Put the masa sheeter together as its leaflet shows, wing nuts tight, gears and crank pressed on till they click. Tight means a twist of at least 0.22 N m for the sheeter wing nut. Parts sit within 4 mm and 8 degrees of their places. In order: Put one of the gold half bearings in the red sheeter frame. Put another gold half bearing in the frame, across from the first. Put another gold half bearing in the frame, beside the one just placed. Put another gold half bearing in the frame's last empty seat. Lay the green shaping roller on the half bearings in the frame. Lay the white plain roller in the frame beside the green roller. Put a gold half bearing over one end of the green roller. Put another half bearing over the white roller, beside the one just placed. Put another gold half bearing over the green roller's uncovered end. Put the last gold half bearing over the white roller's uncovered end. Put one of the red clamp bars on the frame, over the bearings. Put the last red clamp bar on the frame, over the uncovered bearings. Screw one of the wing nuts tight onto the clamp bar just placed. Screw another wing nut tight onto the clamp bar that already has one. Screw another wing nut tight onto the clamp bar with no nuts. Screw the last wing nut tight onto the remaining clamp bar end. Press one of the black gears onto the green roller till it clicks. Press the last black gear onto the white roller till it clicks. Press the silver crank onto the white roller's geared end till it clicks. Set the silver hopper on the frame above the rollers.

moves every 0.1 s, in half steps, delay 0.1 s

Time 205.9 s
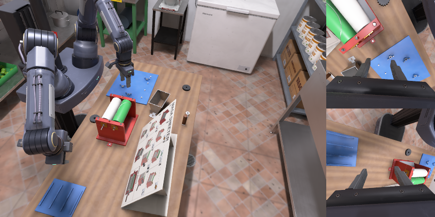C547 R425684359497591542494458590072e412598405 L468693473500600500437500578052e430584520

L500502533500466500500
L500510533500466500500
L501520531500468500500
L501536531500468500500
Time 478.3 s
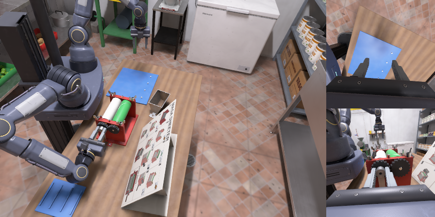C547 R448704403524500597597500476023e378649354 L484681544500600500600500508060e419583564

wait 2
R499498504
R499498506
hold
R499498504
R499498504
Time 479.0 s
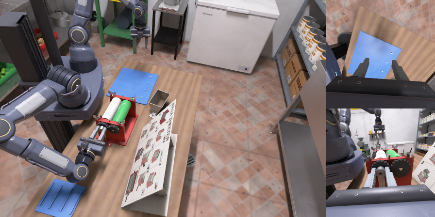C547 R448704403524501597597500476023e378649354 L484681544500600500600500508060e419583564

hold
R499498504
R499498504
R499498506
hold
R499498506
hold
R501498506
hold
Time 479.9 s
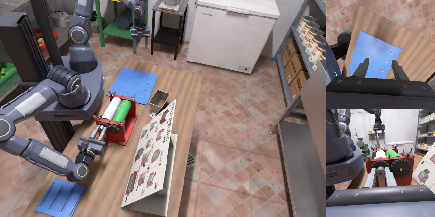C547 R448704404525501597597500475023e378649354 L484681544500600500600500508060e419583564

hold
R500498508
hold
hold
R500498510
hold
hold
R501498513
hold
hold
R501498515
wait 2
R502498517
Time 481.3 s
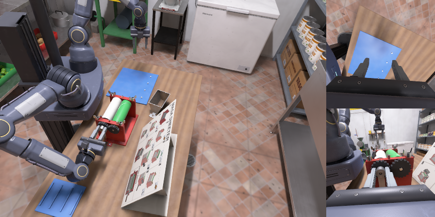C547 R448704404525501597597500475023e378649354 L483681544500600500600500508060e419583564

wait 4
R501498515
R501498513
R502498511
R500498508
R499498506
R499498504
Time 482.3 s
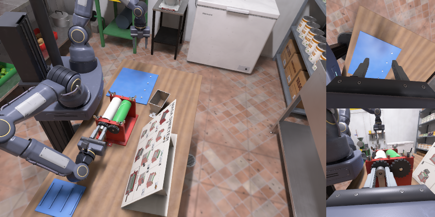C547 R448704404524501597597500476023e378649354 L483681544500600500600500508060e419583564

hold
R498498501
R498498500
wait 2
R497498497
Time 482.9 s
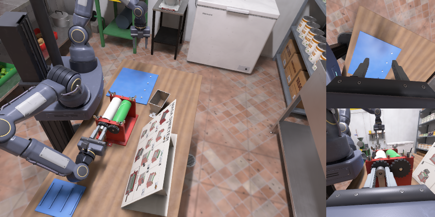C547 R448704404524501597597500476023e378649354 L484681544500600500600500508060e419583564

hold
R497498497
hold
R497498497
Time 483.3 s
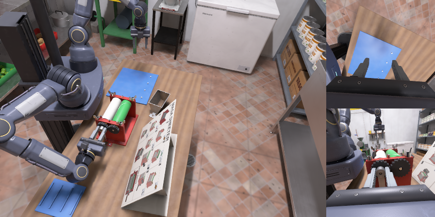C547 R448704403524501597597500476023e378649354 L484682544500600500600500508060e419583564

hold
R497498497
hold
hold
R498498501
hold
hold
hold
R498498500500500500514
R498498500500500500509
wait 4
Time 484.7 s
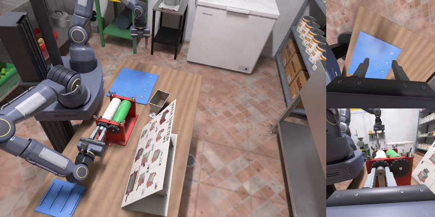C547 R448704403524501597597500476023e378649354 L484682544500600500600500508060e419583564

hold
hold
hold
hold
R499500498 L504502493500502500540
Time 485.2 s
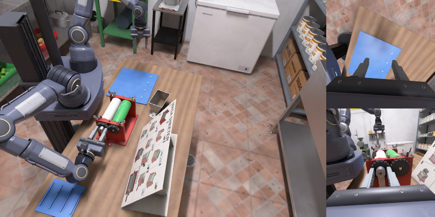C547 R448704402524500597597500476032e378649354 L484681544500600500600500508060e419583564

R496498493 L509504480500504500540
R494498490 L516508467500508500540
R495500486 L520508458500510500540
R495500485 L522510450500512500526
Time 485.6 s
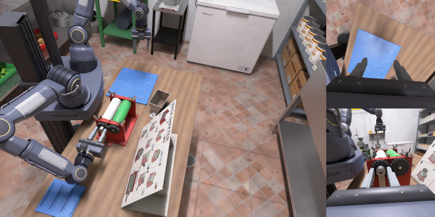C547 R447703401524500597597500476032e378649354 L486683538500600500600500504084e425584562

R495498486 L524512444498514500500
R495498485 L526514443498514500500
R495498485 L528514443500514498500
R495496485 L528514443500514498500
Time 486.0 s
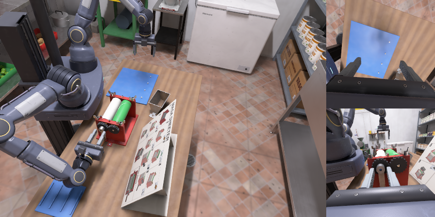C547 R446704397525501597597500475032e378649354 L492686526500600500600500494103e435587558

R495494485500500500513 L527514441498514500500
R495492486 L524514442498512500500
R495492486 L524514442500512500500
R495492485 L526512443500514500500
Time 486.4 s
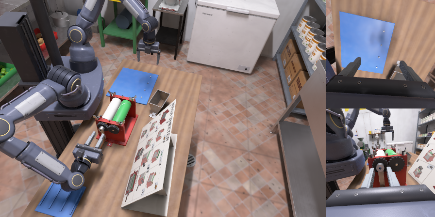C547 R446703393524500597597500476042e378648355 L498689513500600500599500484103e445591552

R495492485 L527512441499514498500
R497490487 L526514443499514498500
R496490489 L526514444500514500500
R497488487 L526512443500514500500
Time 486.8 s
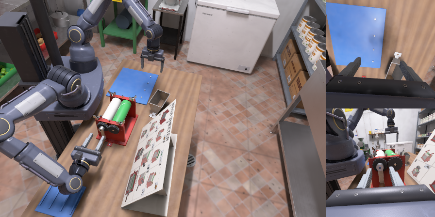C547 R445701390524501597597500476045e378647355 L505692500500600500596500473103e454596545

R497488487 L525512440498514500500
R497488487 L524512442499512498500
R497488487 L524516444500512498500
R497486487 L521522445500512500500
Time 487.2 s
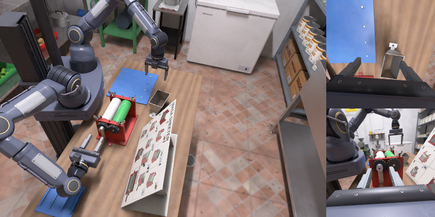C547 R445699386525501597597500475045e378646355 L511695487500600500593500464103e462602536

R497486487 L518528449498510500500
R497486487 L515538454
R496488489 L510544459
R496486489 L506550465
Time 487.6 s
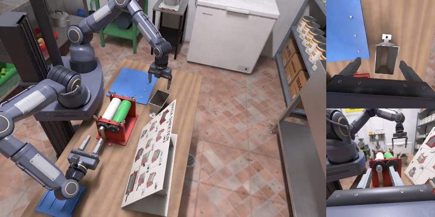C547 R445696383525501597597500475045e378645355 L515703476500600500591500459103e468610527

R499486487 L505552470
R499488487 L503556478
R496488489 L503558486
R496488491 L499552496
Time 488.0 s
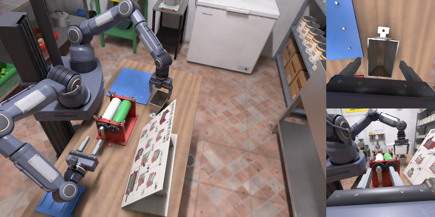C547 R445694380524500597597500476045e379643355 L516715470500600500591500459103e472618521

R498490493 L498542500
R497492495 L498530501
R497494495 L498522501
L498510501
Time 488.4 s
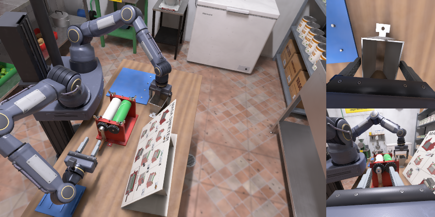C547 R445692378525500597597500475045e379643355 L516724470500600500591500459103e474622520

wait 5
L497498503
hold
hold
hold
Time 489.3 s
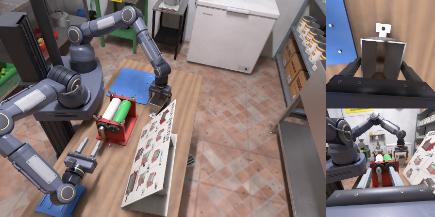C547 R445692378524500597597500476045e379643355 L516724470500600500591500459103e474622520

L500498502500500500495
hold
hold
L500500502500500500495
L500500502500500500494
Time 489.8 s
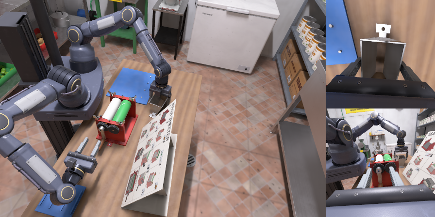C547 R445692378524500597597500476045e379643355 L516725470500600500591500459095e474622520

hold
L498498501500500500495
hold
L498498501500500500495
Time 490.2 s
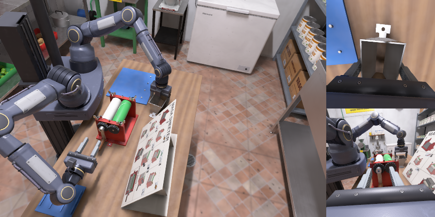C547 R445692378524500597597500476045e379643355 L516725470500600500591500459087e474622520

hold
L500498502500500498495
hold
hold
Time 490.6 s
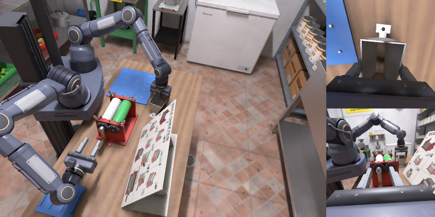C547 R445692378524500597597500476045e379643355 L517725470500600500591500459083e474622520

L498498501
hold
L498498501500500500500
L498498501500500500504
L498496501
L498488501
L498476500
L498464500
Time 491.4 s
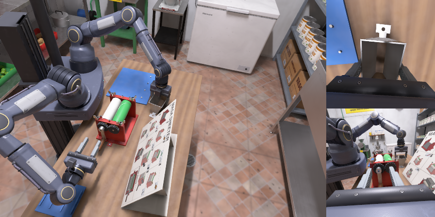C547 R445692378524500597597500476045e379643355 L516723470500600500591500459083e473621520

L498452500
L494446499
L492442498
L490442498
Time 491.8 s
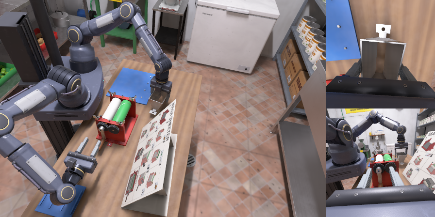C547 R445692378524500597597500476045e379643355 L516713469500600500591500459083e470615521

L491442496
L490442491
L488442491
L487442493
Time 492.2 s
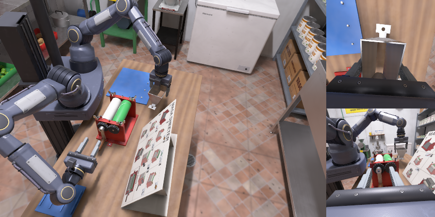C547 R445692378524500597597500476045e379643355 L514701468500600500591500459083e467610522

L489442493
L486446490
L480450487
L471458483500498500500
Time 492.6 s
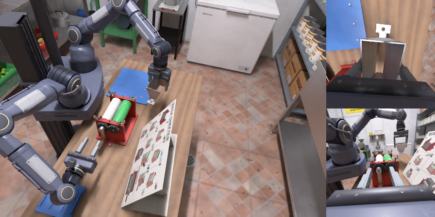C547 R445692378524500597597500476045e379643355 L512690465500600500591500459083e463605522

L464466477500496500500
L459472472500494500500
L458474469500494500500
L456476469500494500500
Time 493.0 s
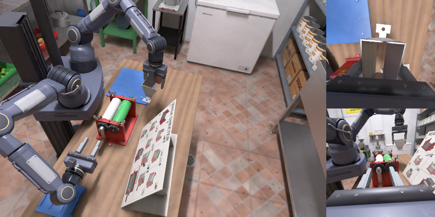C547 R445692378524500597597500476045e379643355 L504683460500600500593500462083e459601519

L456476471500496500500
L456476471500496500500
L456476471500494500500
L454480470500494500500
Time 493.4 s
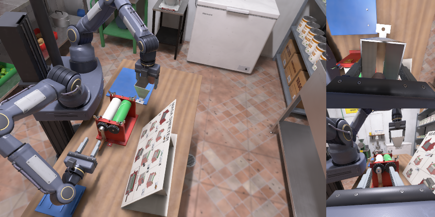C547 R445692378524500597597500476045e379643355 L495678452500600500594500466083e454598516

L452484470
L454490470500496500500
L452494468
L452500468498496500500
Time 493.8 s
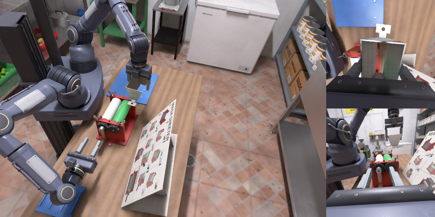C547 R445692378524500597597500476045e379643355 L485676445500600501595500469083e450596512

L452502470498496501500
L452502470500496502500
L450502469500496500500
L452502470500496500500
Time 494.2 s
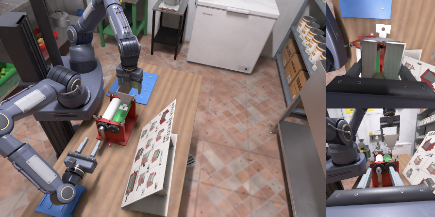C547 R445692378524500597597500476045e379643355 L475677438500600500596500472083e447595508

L452502470500496500500
L455506473500496500500
L457510475
L467516482498498500500
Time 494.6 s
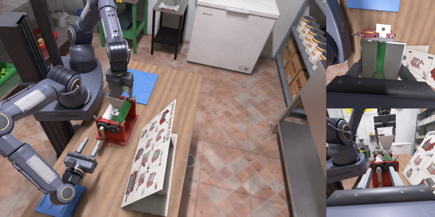C547 R445692378524500597597500476045e379643355 L466678431500600500597500475083e444595502

L477520486
L487518493
L492514498
L496506501500500500500
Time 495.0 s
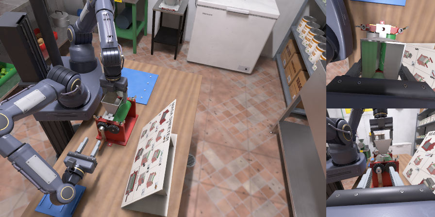C547 R445692378524500597597500476045e379643355 L462682428500600500597500476083e444596500

hold
hold
hold
L497500503
L499504504
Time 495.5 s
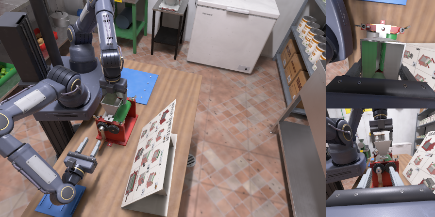C547 R445692378524500597597500476045e379643355 L461683428500600500597500476083e444596500

L499504504
L499502504
L498502501
L498502501
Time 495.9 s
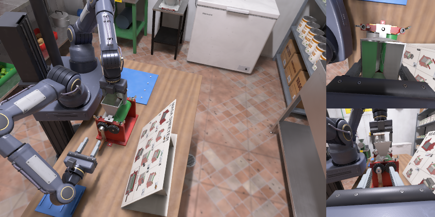C547 R445692378524500597597500476045e379643355 L461684429500600500597500476083e444596500

L498502501
L500502502
L500502502
hold
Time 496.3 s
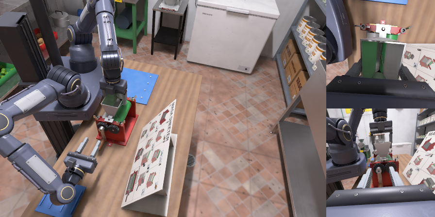C547 R445692378524500597597500476045e379643355 L461685429500600500597500476083e444596499

L498502501
L498498501
hold
hold
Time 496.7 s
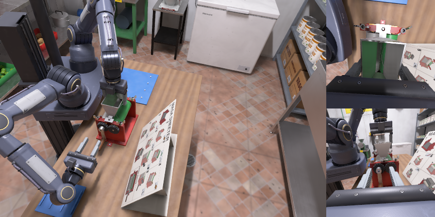C547 R445692378524500597597500476045e379643355 L461685429500600500597500476083e444596500

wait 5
L498500500
hold
L498502500
hold
L498504501
hold
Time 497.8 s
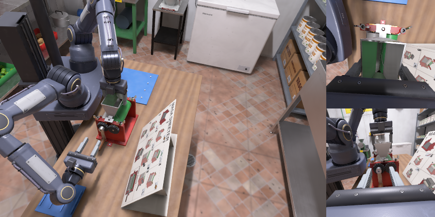C547 R445692378524500597597500476045e379643355 L461685429500600500597500476083e444596500

hold
L498504500
L498506500
L498498501500500500500
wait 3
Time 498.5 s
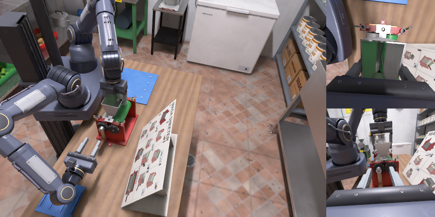C547 R445692378524500597597500476045e379643355 L461686429500600500597500476083e444596500

hold
L498498500500500500500
hold
hold
L498498501
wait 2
L500498502
hold
L500500502
hold
L498502501
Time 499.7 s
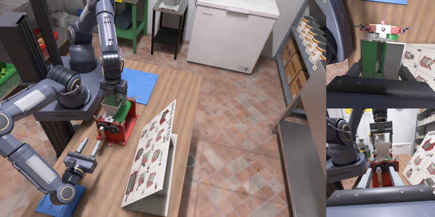C547 R445692378524500597597500476045e379643355 L461686429500600500597500476083e444596500

L498502501
L498504501
hold
L498498501
hold
